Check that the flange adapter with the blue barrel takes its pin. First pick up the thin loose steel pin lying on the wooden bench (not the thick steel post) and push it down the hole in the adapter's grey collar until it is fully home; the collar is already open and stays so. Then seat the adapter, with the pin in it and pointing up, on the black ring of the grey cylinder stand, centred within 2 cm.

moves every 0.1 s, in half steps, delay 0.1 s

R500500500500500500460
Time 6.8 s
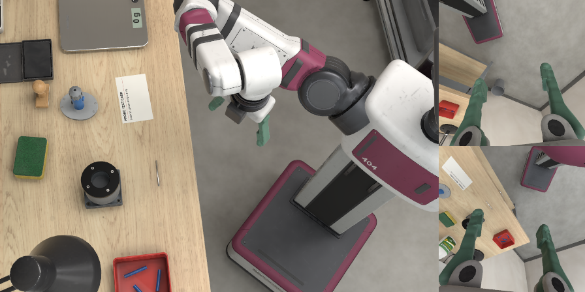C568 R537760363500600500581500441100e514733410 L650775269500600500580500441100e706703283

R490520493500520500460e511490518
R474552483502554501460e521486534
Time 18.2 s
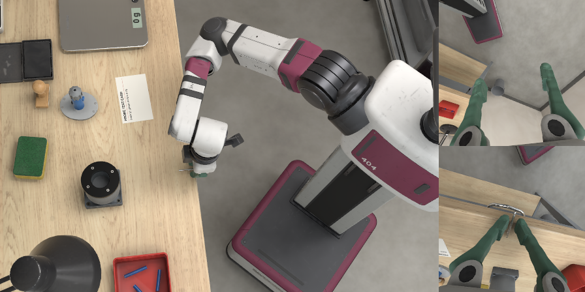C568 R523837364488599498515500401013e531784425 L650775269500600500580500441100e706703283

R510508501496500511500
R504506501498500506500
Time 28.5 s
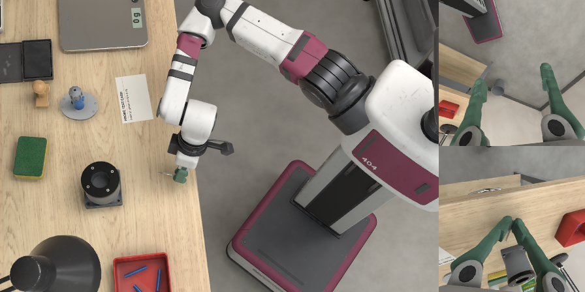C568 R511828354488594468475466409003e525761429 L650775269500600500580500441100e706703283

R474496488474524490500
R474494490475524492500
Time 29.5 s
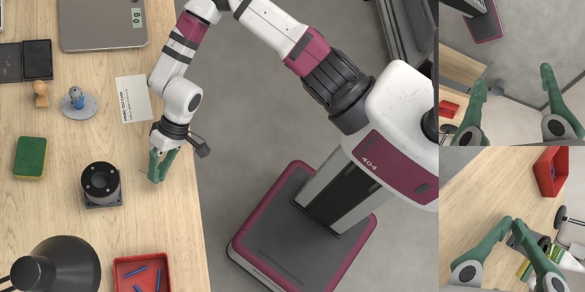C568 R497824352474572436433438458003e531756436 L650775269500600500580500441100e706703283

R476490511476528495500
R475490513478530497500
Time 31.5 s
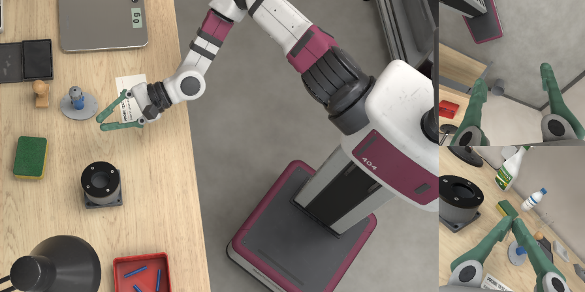C568 R464806379410527465457465583003e543766444 L650775269500600500580500441100e706703283

R468480536479530502500
R468480536479532500500
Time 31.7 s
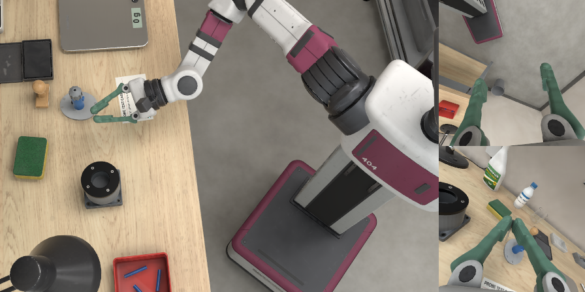C568 R461804383407524473467472590003e543766444 L650775269500600500580500441100e706703283

R466480536479532500500
R466482536479532502500
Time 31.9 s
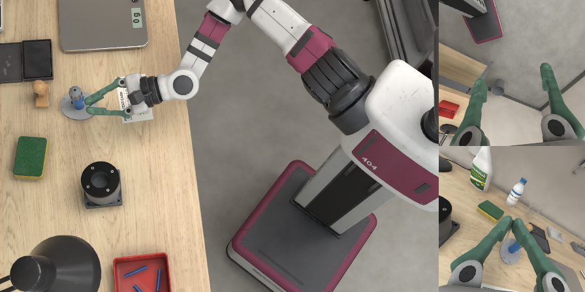C568 R457802387404523483478480596003e541767443 L650775269500600500580500441100e706703283

R467482538480532502500
R467482538481532500500
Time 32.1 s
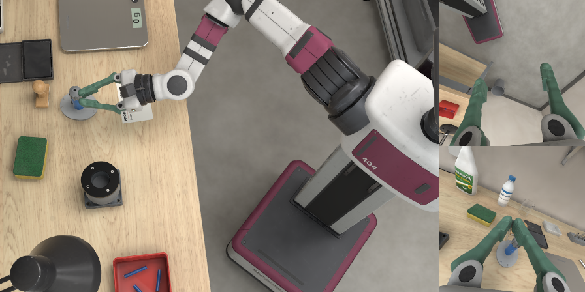C568 R453800392403521493490487599003e540768441 L650775269500600500580500441100e706703283

R469482539481530500500
R476486530485524502500
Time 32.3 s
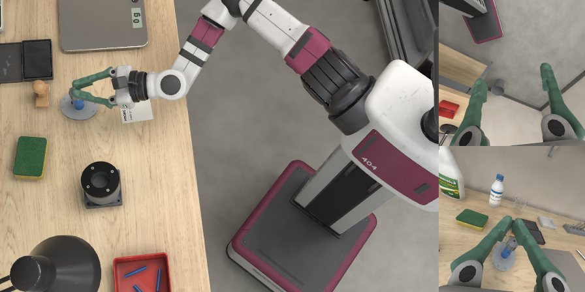C568 R450798396402521503502495600003e538768440 L650775269500600500580500441100e706703283

R485490521491518501500
R492494512496510501500
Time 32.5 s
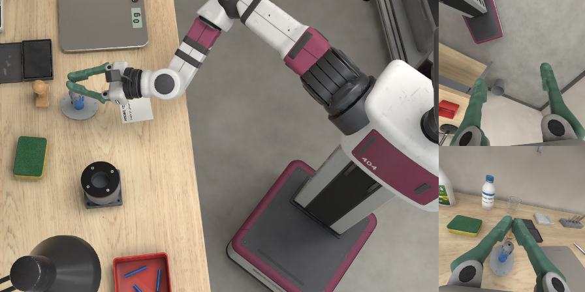C568 R448797398403521509509499600003e537768439 L650775269500600500580500441100e706703283

R496498505497504501500
hold
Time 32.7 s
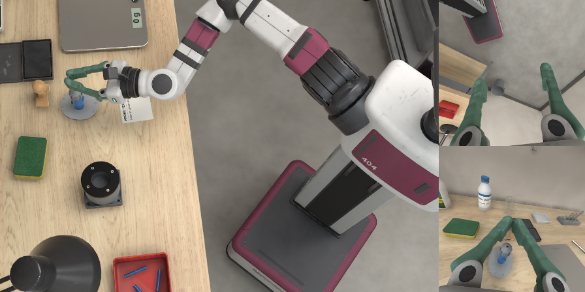C568 R447797399403521510510500599003e537769439 L650775269500600500580500441100e706703283

hold
R500498500
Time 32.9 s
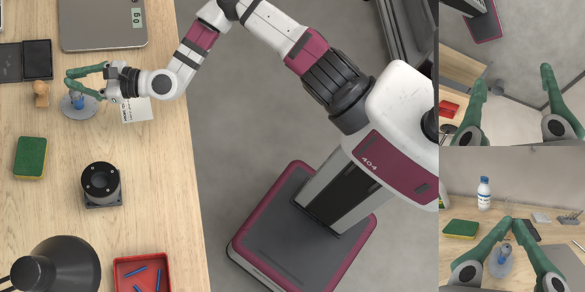C568 R447797399403520510511500599003e537769439 L650775269500600500580500441100e706703283

hold
R500500500
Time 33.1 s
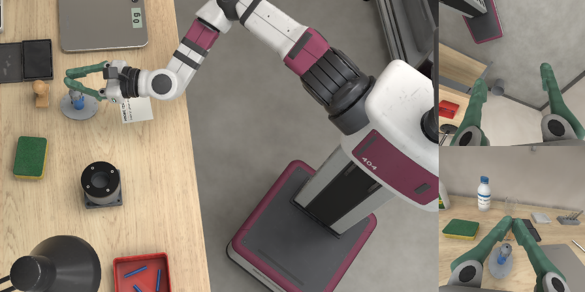C568 R447796399403520510511500599003e537768439 L650775269500600500580500441100e706703283

hold
hold
R504504508
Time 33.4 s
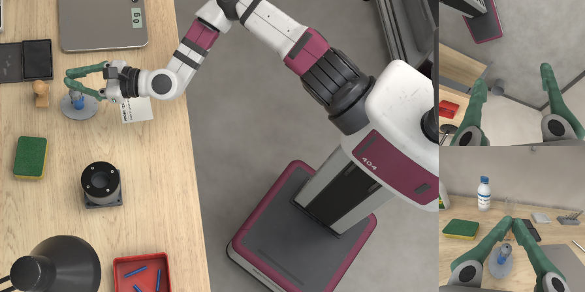C568 R447796399403520510511500599003e537769439 L650775269500600500580500441100e706703283

R509508513
R507512511
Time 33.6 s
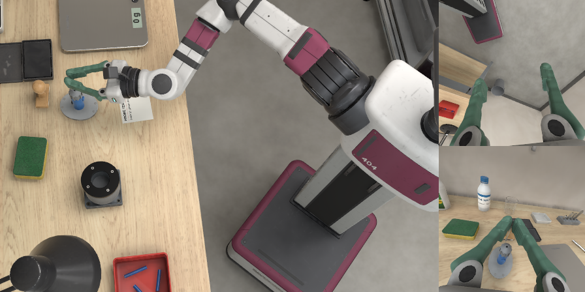C568 R448797400403521510511500599003e538768440 L650775269500600500580500441100e706703283

R501516504
R500514500
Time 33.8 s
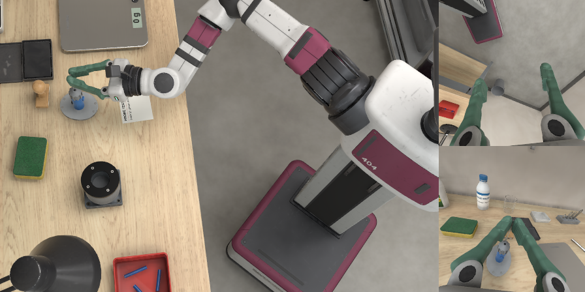C568 R449799401403520510511500599003e539770440 L650775269500600500580500441100e706703283

R501508498
hold
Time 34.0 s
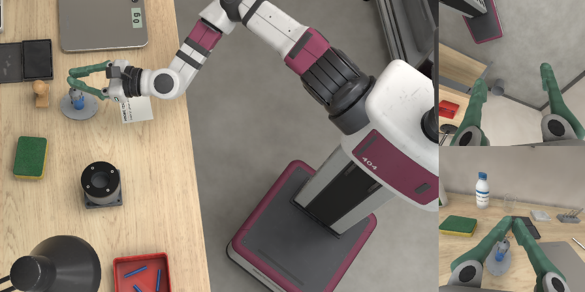C568 R448800401403520510511500599003e540772439 L650775269500600500580500441100e706703283

hold
hold
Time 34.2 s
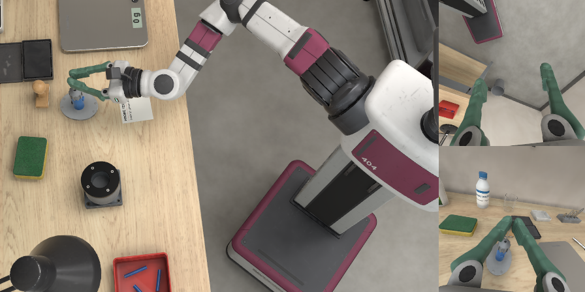C568 R448800401403520510510500599003e540772439 L650775269500600500580500441100e706703283

R500506500
R500512500
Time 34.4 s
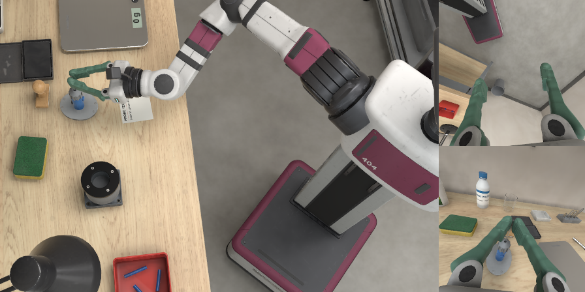C568 R448801401403521510511500599003e540773439 L650775269500600500580500441100e706703283

R500510500
hold
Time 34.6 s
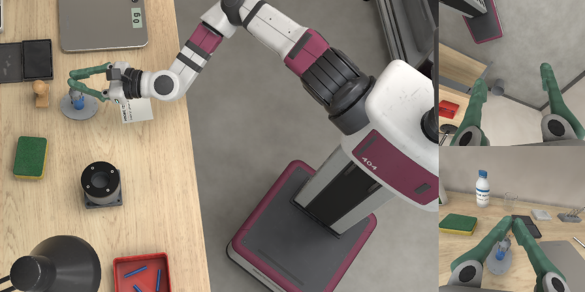C568 R448802401403520510511500599003e540775439 L650775269500600500580500441100e706703283

hold
hold
R500504500
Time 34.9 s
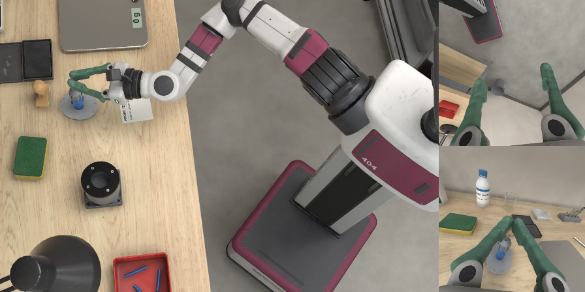C568 R448802401403520510511500599003e540775439 L650775269500600500580500441100e706703283

R500512500
R500512500
